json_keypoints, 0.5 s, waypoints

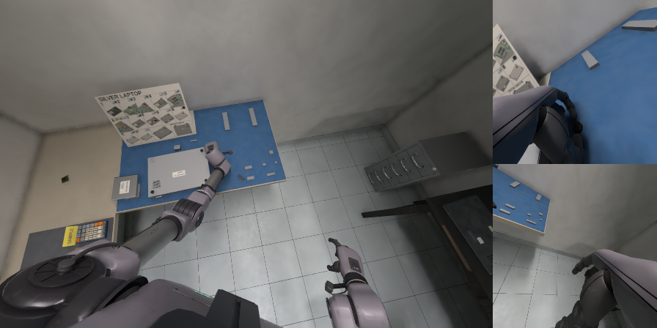R 231 -330 978, 0 0 -100, 100 0 0, 56, tips 15 -2 124, 25 95 126, 5 44 74, -11 40 66, -27 38 60. L 557 324 804, 2 2 -100, -75 -67 -3, 15, tips 15 -25 108, 23 -68 110, 5 -43 74, -11 -40 66, -27 -38 59. Base. Head 19 69. Camera 213 18 1710, 34 12 -93, 32 -95 0
{"right": {"points": [231.0, -330.3, 1098.2, 193.0, -330.4, 978.2, 269.1, -330.4, 978.2], "thumb": [14.6, -2.1, 124.3], "index": [24.8, 94.6, 125.9], "middle": [5.0, 43.5, 74.1], "ring": [-11.3, 40.2, 65.9], "little": [-27.1, 37.8, 59.6]}, "left": {"points": [555.0, 322.5, 923.9, 544.2, 312.6, 803.5, 570.6, 336.1, 804.4], "thumb": [15.3, -25.0, 108.3], "index": [22.8, -67.5, 109.8], "middle": [5.0, -43.3, 73.7], "ring": [-11.3, -40.0, 65.8], "little": [-27.1, -37.9, 59.1]}, "base": [0.0, 0.0, 0.000], "head": [0.329, 1.199]}

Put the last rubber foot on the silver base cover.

{"right": {"thumb": [14.8, -1.4, 125.0], "index": [24.9, 94.5, 125.9], "middle": [5.0, 43.4, 73.9], "ring": [-11.4, 40.4, 65.8], "little": [-27.1, 38.0, 59.3]}, "left": {"points": [554.9, 322.5, 921.9, 546.0, 314.2, 801.6, 568.8, 334.5, 802.4], "thumb": [15.3, -29.0, 108.3], "index": [21.8, -62.5, 109.8], "middle": [5.0, -43.6, 73.4], "ring": [-11.5, -40.7, 65.7], "little": [-27.4, -38.0, 58.6]}, "base": [0.0, 0.1, 0.000]}
